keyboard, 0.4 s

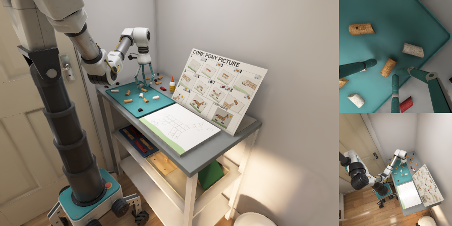R -145 497 1074, 0 100 0, 63 0 78, 31, tips 0 -52 199, 6 3 200, -6 3 200. Base. Camera 532, 0 55 84, 100 0 0

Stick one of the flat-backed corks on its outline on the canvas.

> d1 f15 s1 e1 x19 thumb 0 5 0 index -4 -2 0 middle 4 -2 -1
